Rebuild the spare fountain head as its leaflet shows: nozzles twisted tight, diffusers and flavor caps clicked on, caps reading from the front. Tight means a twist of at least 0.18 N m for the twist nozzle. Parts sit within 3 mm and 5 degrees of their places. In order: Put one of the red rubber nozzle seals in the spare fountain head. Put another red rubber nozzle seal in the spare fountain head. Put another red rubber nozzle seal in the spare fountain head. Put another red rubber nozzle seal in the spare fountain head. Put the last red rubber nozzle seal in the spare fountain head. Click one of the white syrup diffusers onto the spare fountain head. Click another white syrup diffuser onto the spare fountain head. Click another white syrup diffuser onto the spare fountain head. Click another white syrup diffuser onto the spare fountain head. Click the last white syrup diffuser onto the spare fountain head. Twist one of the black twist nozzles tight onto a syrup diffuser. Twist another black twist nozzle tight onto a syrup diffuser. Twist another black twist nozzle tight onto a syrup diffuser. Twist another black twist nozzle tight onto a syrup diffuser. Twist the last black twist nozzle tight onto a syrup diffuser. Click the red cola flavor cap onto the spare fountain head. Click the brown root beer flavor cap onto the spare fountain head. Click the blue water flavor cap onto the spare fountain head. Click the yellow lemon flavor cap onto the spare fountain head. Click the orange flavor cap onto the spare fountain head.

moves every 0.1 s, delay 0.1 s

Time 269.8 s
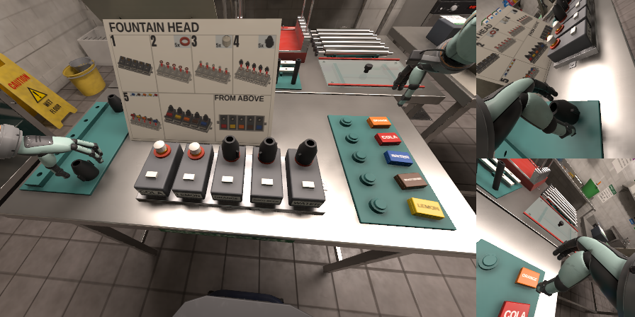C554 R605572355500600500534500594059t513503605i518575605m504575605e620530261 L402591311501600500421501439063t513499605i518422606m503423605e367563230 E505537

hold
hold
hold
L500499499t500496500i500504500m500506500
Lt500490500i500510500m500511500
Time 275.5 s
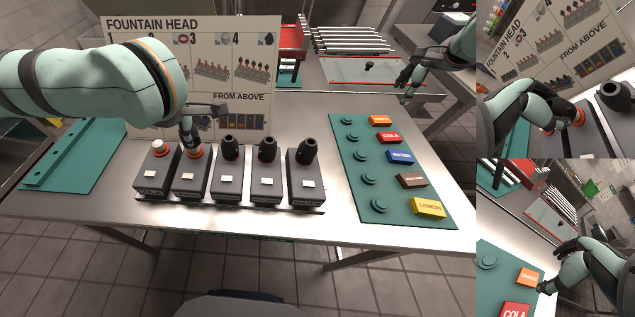C554 R605571354500600500534500594059t513503605i518575605m504575605e620530260 L472569317500600501525501403033t513485605i518440605m504441605e403529290 E505537

L500506499t501485497i499509498m500504499
L500506499t501481496i499512498m500505499
L499506499t502480495i499512497m500506498
L499506499
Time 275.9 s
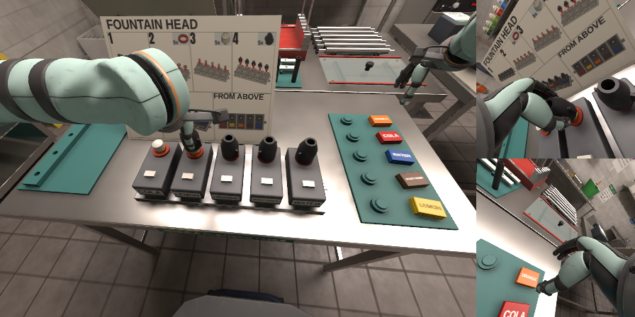C554 R604571354500600500534500594059t513503605i518575605m504575605e620530260 L472573317500600501525501403032t513485604i517439606m503441605e403531290 E505537

L500505499t501484497i500512497m500505498
L500505498t501485497i500511497
L499505498i500511498m501504499
L499504499t501486497i499510498
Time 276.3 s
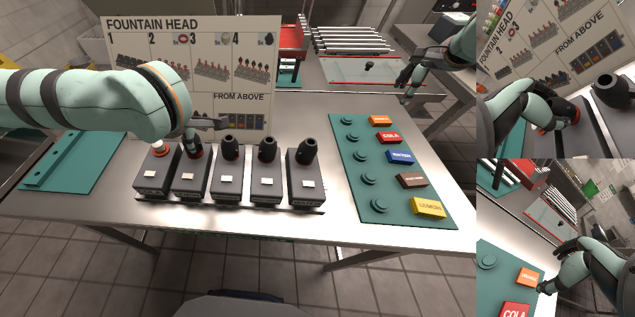C554 R604571354500600500534500594059t513503605i518575605m504575605e620530260 L472576317500600501525501403032t513485605i518440605m503441605e403533291 E505537

L499503499
L499502499
L499501499500501500500t500484497i500511498
L499501499499509500500t501480496i500513497m500505499
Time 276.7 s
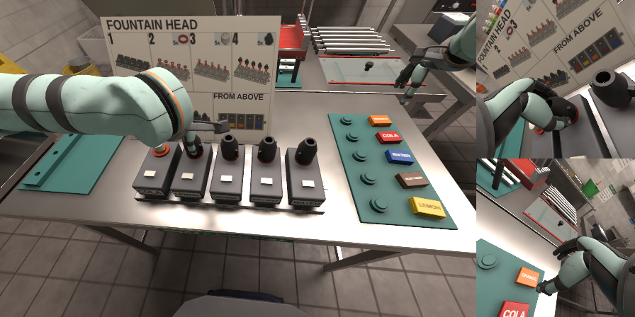C554 R604571354500600500534500594059t513503605i518575605m504575605e620530260 L472577317500600501525501403032t514485604i518440606m504441605e403534291 E505537

L499501500499519500500t501476494i500516496m500507498
L499501500500530500500t501477494
L500501499500539500500t501479495i499514496m500506498e476538483
L500501499500542500500t501481496i499513497
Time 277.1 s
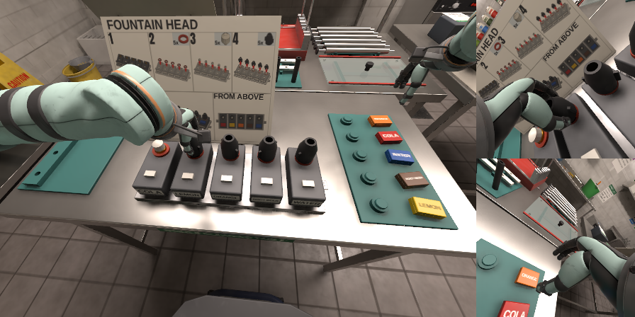C554 R604572354500600500534500594059t513503605i518575605m504575605e620530260 L473577317500600500482500402031t513484604i518440606m503441605e395545286 E505537

L499501500500543500500t501482497i499512497m501505499
L499501500500543500500t501484497i499511497m501504499
L500501500501543499500t501485497e493524490
L500501500500543499500t500486497i499510498m500503499
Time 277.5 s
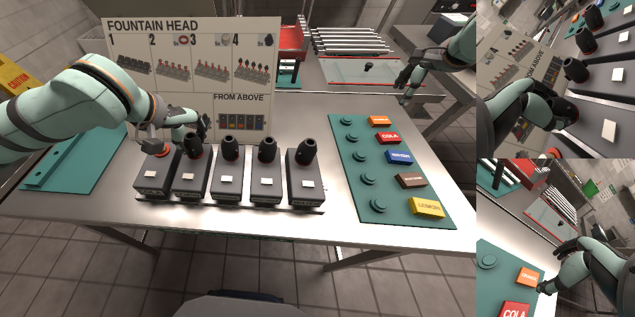C554 R605572354500600500534500594059t513503605i518575605m504575605e620530261 L473577318500600500426500432032t513485605i518440605m503441605e389555280 E505537

L499501500500543500500e507519502
L500500500500543500500t500481496i499512498m500504499
L500501499500542500500t500478494i499515496m500506498
L500501499500536500500
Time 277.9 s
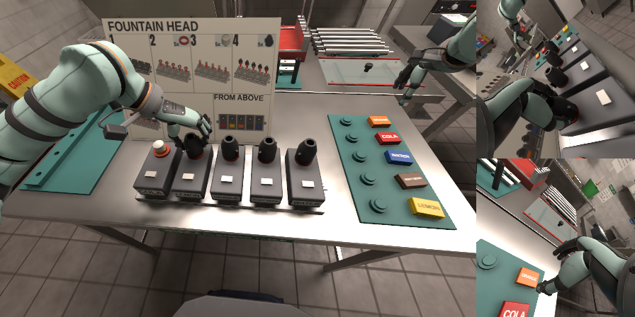C554 R605572354500600500534500594059t513503605i518575605m504575605e620530261 L473578318500600500400500490031t514484604i517439606m503441605e393561282 E505537

L500500500500527500500t500480495m501506498
L500500500500516500500t500481496i500514497
hold
hold
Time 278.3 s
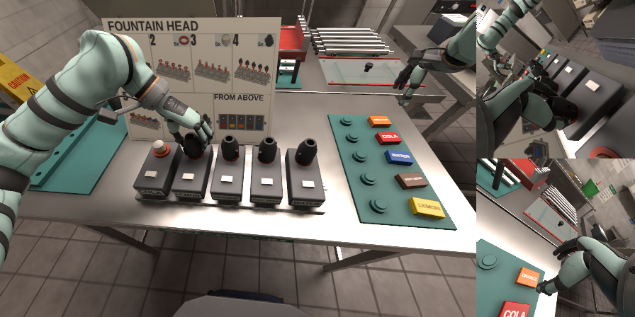C554 R605572354500600500534500594059t513503605i518575605m504575605e620530261 L473578318500600500401500516031t514484604i518439606m504441605e396561285 E505537

Lt499486497i499510497m500504499
L499499499t500495499i499504499m500501499
Lt500501500i500499500m500499500
Lt500501500i500499500m500499500
Lt500502500i500498500m500498500
L499499499500499500500t500502500i500498500m500498500
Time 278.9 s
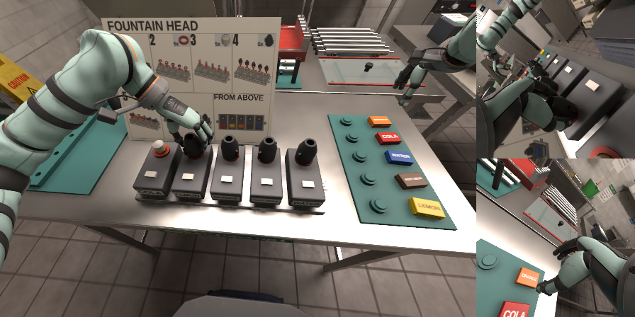C554 R605572354500600500534500594059t513503605i518575605m504575605e620530260 L473578317500600499401500516035t514486604i518437606m503440605e396561285 E505537

L499499499500490500500t500505500i500494500m500494500
L499498499500480500500t499509500i500490500m500489500e492503493
L499498498501470500500t499512500i500487500m500485500
L499498498501461500500t499508500
